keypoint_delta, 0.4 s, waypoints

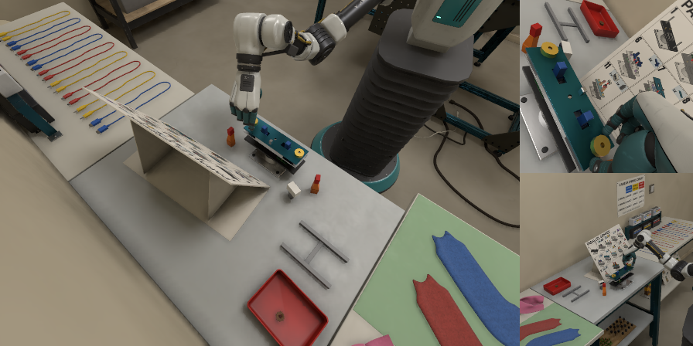R -10 518 471, 2 100 2, -14 2 -99, 18, tips 14 23 125, 15 70 126, 6 44 74, -10 40 66, -21 39 59. Base. Camera 630, 2 87 50, 100 -2 0

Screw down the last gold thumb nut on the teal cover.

R499499501488501477512500515t502513498i502487498m500500498r500500498l500500498 B500500500
